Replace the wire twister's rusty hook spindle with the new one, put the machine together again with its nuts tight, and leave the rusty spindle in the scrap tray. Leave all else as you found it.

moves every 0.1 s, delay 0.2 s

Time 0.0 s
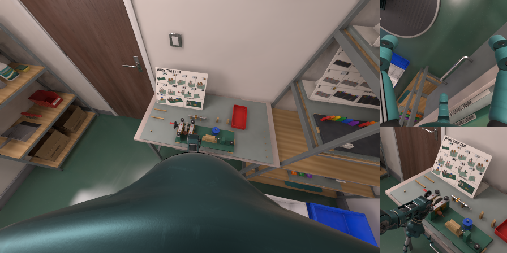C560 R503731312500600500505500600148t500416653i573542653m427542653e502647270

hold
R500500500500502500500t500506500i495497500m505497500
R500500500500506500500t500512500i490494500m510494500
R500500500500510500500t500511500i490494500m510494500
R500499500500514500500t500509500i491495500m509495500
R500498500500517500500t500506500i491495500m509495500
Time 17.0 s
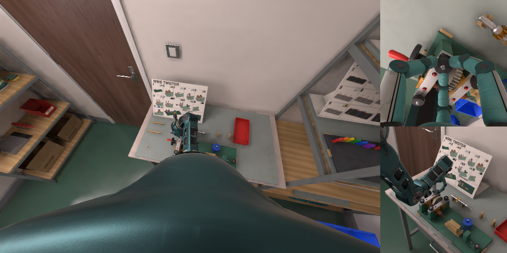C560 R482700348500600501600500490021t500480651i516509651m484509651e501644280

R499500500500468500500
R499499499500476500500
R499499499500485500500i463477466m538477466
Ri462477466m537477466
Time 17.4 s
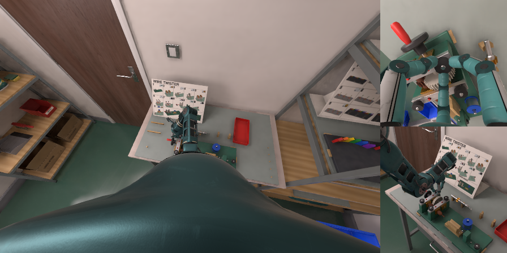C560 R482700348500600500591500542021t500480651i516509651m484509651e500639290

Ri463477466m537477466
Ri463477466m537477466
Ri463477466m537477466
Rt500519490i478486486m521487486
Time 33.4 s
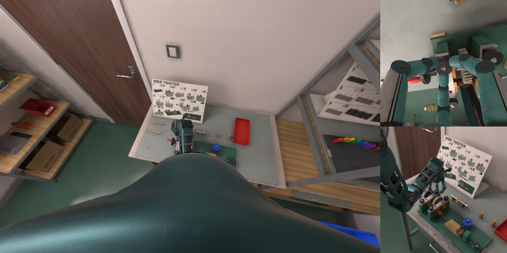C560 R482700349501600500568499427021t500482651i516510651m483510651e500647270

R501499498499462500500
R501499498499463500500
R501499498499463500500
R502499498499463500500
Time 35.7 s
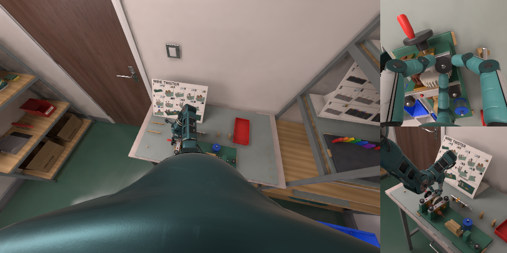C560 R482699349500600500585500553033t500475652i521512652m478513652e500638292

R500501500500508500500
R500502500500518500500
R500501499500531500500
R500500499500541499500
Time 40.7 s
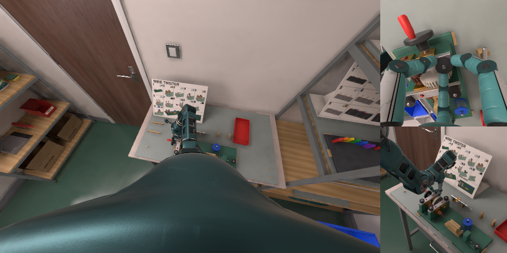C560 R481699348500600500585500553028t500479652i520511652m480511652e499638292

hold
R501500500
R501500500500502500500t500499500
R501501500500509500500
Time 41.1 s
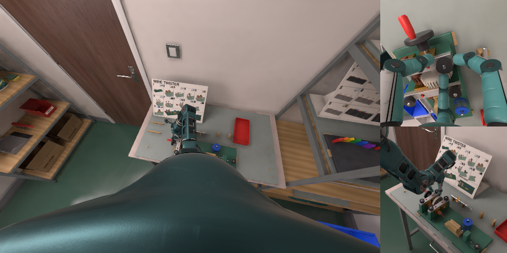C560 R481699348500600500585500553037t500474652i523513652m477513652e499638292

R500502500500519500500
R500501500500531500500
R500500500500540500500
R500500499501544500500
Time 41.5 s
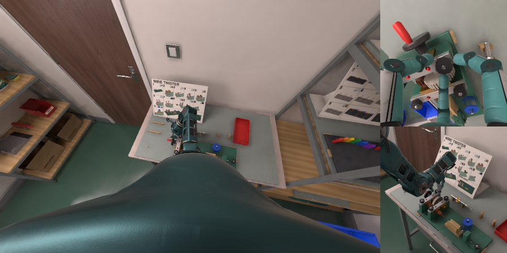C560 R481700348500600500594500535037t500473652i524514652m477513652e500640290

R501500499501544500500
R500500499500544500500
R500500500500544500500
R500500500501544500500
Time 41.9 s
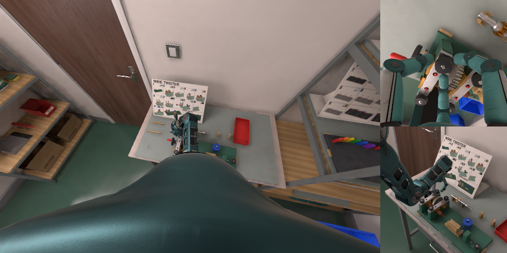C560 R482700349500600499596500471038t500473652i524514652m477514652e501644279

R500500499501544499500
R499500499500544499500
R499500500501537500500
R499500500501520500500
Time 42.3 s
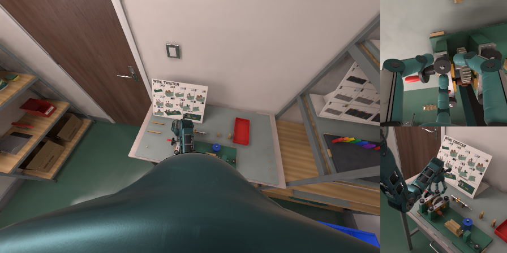C560 R482700348501600499557499418038t500473652i524514652m477514652e500647269

hold
hold
Rt500504500i497498500m503498500
R500500500t500509500i492496500m508495500
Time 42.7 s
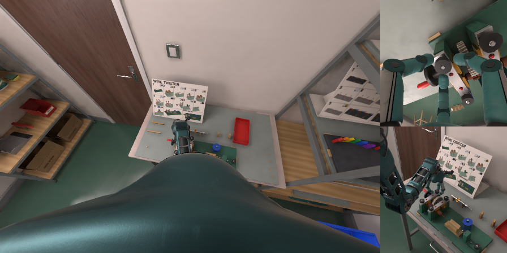C560 R482700349501600500534500406038t500473652i524514652m477514652e499648267

Rt500505498i493496497m507496497
Rt500500501i500500501m500500501
Rt500501500i500500501m501499500
Rt500516493i482490491m519489490
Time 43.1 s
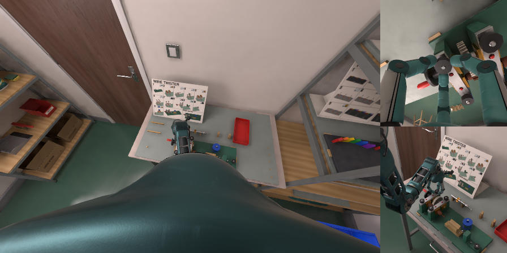C560 R482700349501600500535500406026t500478652i518510651m481511652e499648267

Rt500529484i466480475m534480475
Rt500531481i465480472m536479471
R500499500500495500500t500528483i467481474m534481474
R501499500500481500500t500524486i471483479m529483479
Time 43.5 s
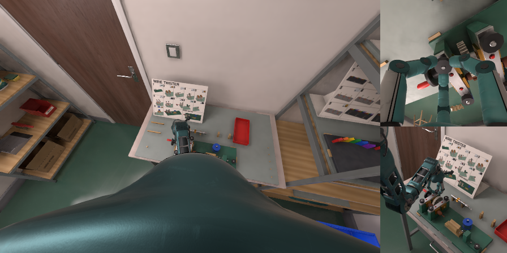C560 R482700348501600500535500406022t500480651i517510651m483510651e499648267

R501499499500468501500t500524487
R501499499500463501500t500525485i469482477m530482477
R501500500500463500500t500529483i466480473m534480473
R501499500500463500500t500531480i463478468m537479468
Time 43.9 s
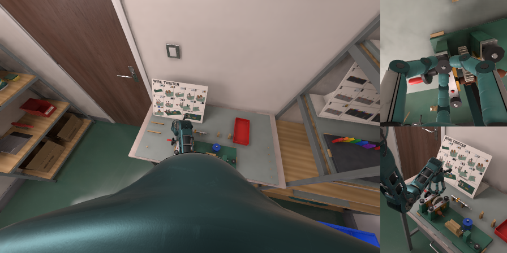C560 R482700348500600500563500422022t500481651i517510651m484509651e499647268

R501499500500463500500t500533478i461477465m538478465
R500499500499463500500m538478466
R500499500499463500500t500532479
R501499500499463501500
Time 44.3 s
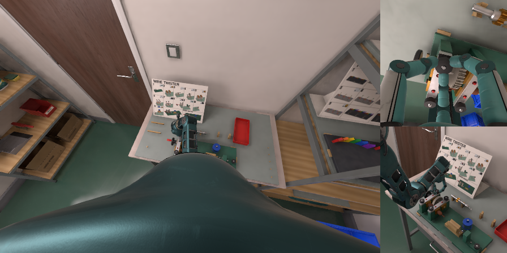C560 R482700348501600500594499467021t500481651i517510651m484509651e501646275

R501499501499463501500t500529482i464479470m535480471
R500499501500463500500t500532479i461477465m538478466
R500499500500466500500
R500498501499474500500
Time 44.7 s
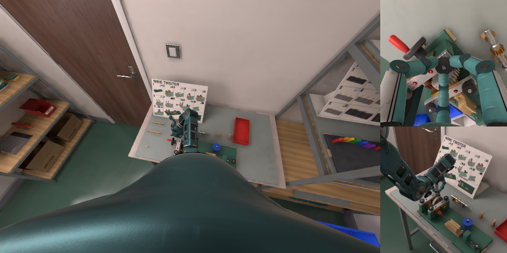C560 R482700348500600500598500522021t500481651i517510651m484509651e501642285

R500497501499484500500t500531480i462478467m537479468
R500497501500493500500t500530481m537479469
Rt500532479i461477465m538478466
hold
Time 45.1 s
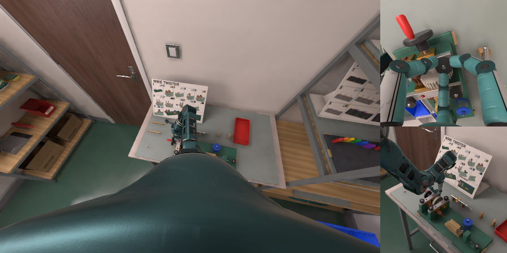C560 R482700348500600500585500553021t500481651i517510651m484509651e500639291

R499498500500500500500
Rt500520489i473484482m526485483
Rt500504499i495497498m505497498
Rt500499500i501500500m499500500
R500498500t500499500
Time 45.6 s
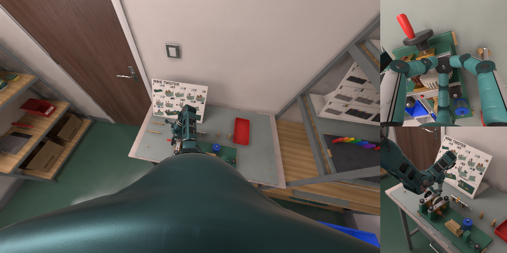C560 R481700348500600500585500553022t500481651i517510651m484509651e499638292

Rt500499499i501501499m500500499
Rt500498499i501501499m499500499
R500500500t500497499i502501499m498501499
Ri502501500
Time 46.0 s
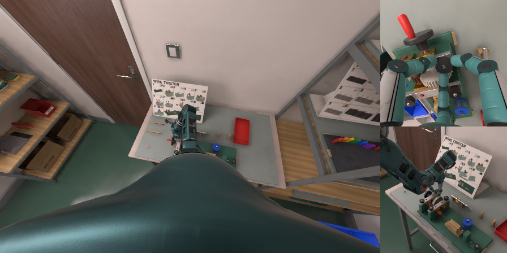C560 R482699348500600500585500553027t500478651i519511651m481511652e500638292

Rt500499500
Ri501501501m498501501
R500500500500502500500t500498501i502501501m498501501
R500501499500509500500m498501501
R500502499500519500500t500497502m498501501
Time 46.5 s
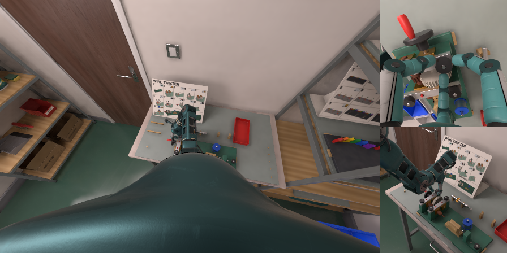C560 R482699348500600500585500553032t500476651i522512651m479512651e500638292

R500501499500531500500t500498501i501501501
R501500500500540499500
R500500499500543500500
R500500499501544500500
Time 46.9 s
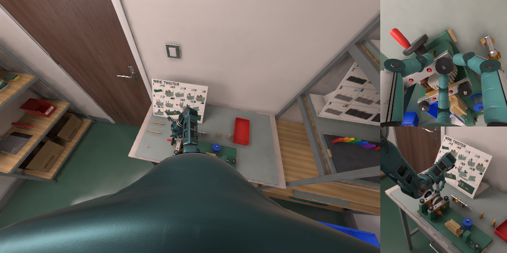C560 R482700348500600499598500520037t500473652i523513652m477513652e500641287

R500500500501544500500
R499500500501544500500
R499500499500544500500
R500500499500544500500
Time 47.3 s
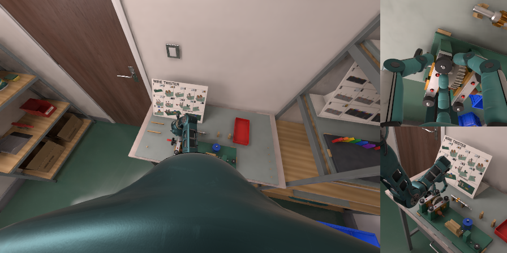C560 R482700349500600500590500456037t500473652i524514653m477513652e500645276

R500500500500544499500
R499500501501537500500
R499500500501520500500
hold
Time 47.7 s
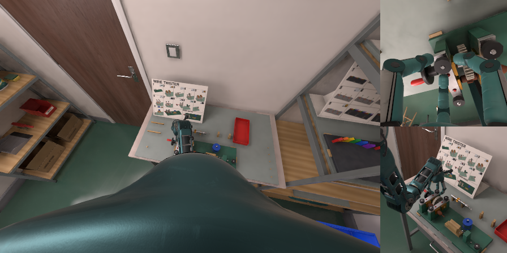C560 R482700349500600499545499410037t500473652i524514653m477513652e499647268

R500500500500501500500
R500500500500500500500t500504500i495497500m504498500
Rt500510500
Rt500505500i495497500m505497500
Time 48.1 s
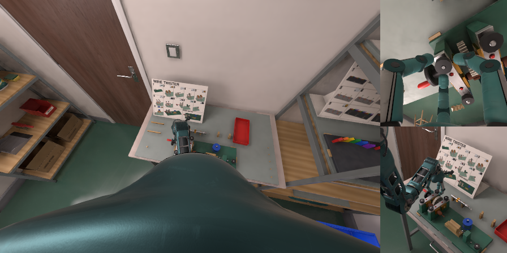C560 R482700349500600500534500406037t500473652i523514653m477513653e499648267

Ri495497500m505497500
Rt500499500
Rt500511495i488493493m511494494
Rt500524488i474485482m524486483
Rt500532482i465480472m534480473
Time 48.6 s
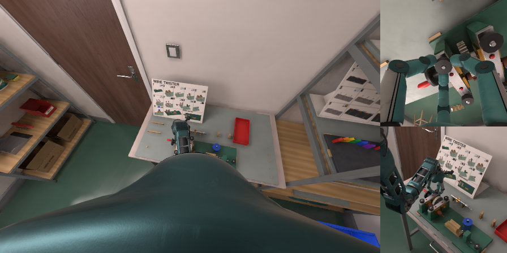C560 R482700349500600500535500406026t500477653i518511654m482510653e499648267

R499499499500494500500t500534479i462478468m536479469
R500499499500480500500t500530483i466480473m533481474
R500499499500469500500t500528483i467480474m532481475
R500499499500464500500t500531481i464479470m535480471
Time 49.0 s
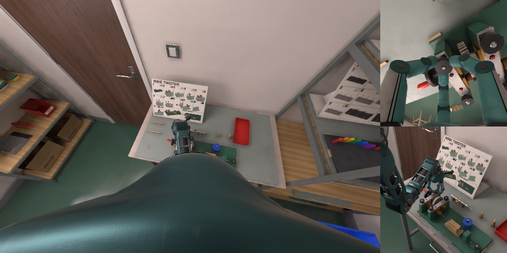C560 R482700348500600500538500407022t500480652i517510652m484509651e499648267

R500499499499463500500t500534478i461477465m537478467
R500499499499462500500
R501499499500462501500m537478467
R501499499500463501500
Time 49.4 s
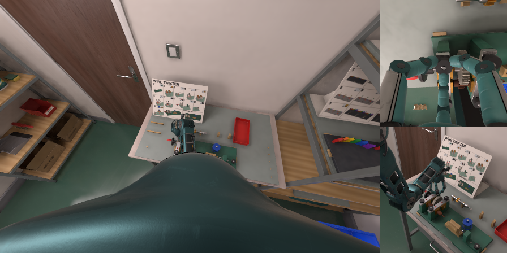C560 R481700348501600500577499437021t500481652i517510652m484509651e500647271

R500499499499463500500
R501499499499463500500t500532479i462477466m536479468
R501500500499464500500t500527484i467480474m531482476
R501500500500464500500t500526485i468481476m530482478
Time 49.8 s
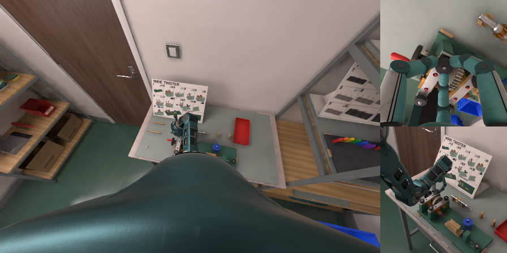C560 R481700348500600500599500488021t500481651i517510652m484509651e501644280

R501499500500467500500t500530482i464479471m534480473
R501498500499474500500t500533479i461477465m537478468
R500497500499483500500t500530482i464479470m534480473
Rt500532479i461477465m537478468
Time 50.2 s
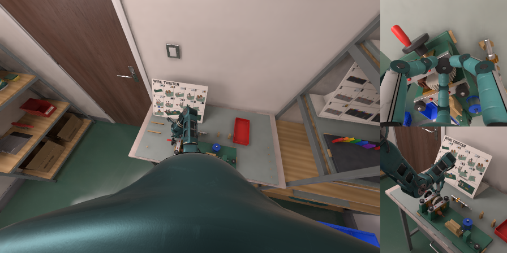C560 R482700348500600501592500540021t500481651i517510652m484509651e500640289

Rt500534478i460476463m538478466
hold
hold
Rt500522488i473484481m526485482
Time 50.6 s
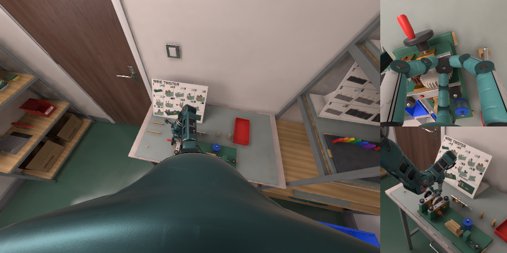C560 R482700348500600500585500553021t500481651i517510652m484509651e500638291

Rt500504499i495497498m505497498
Rt500499500i501500500m499500500
Rt500499500
Rt500499499i501501499m499500499
Rt500499499i501501499m499501499
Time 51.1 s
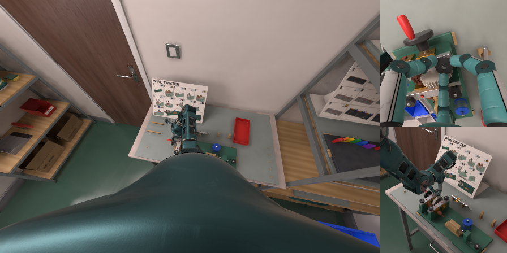C560 R482700348500600500585500553025t500479652i518511653m482510652e500638292

Rt500495500i504503500m496502500
Rt500494500m495503500
Rt500496501m496502501
hold
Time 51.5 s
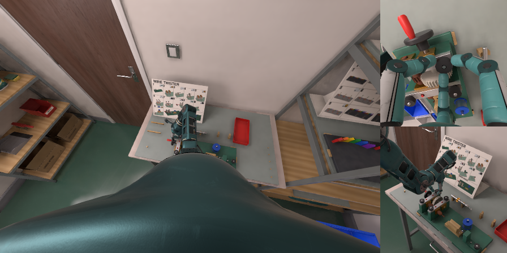C560 R482699348500600500585500553030t500477652i520512652m480511651e500638292

R501500500500502500500
R501501500500508500500
R500502500500518500500
R500502499500531500500
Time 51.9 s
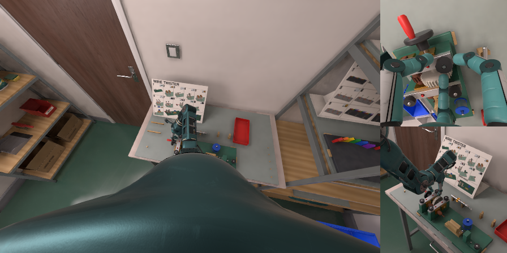C560 R482699348500600500586500552038t500472653i523513652m476514652e500638292

R500501499500541499500
R500500499501544500500
R500500500501544500500
R500500500500544500500
